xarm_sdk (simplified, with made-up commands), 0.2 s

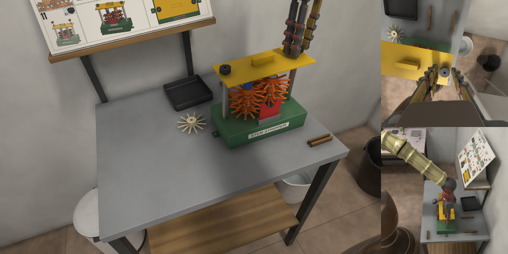R 624 -114 240, 0 1 -100, 30 -95 -1, 39. Base. Camera 125 263 545, 70 -9 -71, -24 -97 -11
arm.set_servo_cartesian([624.3, -114.4, 240.2, -179.7, 0.0, 17.3])
arm.set_gripper_position(248)
base.move(0.0, 0.0, 0.0)

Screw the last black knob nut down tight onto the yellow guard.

arm.set_servo_cartesian([624.1, -114.6, 240.1, -180.1, -0.2, 47.1])
base.move(0.1, 0.0, 0.0)
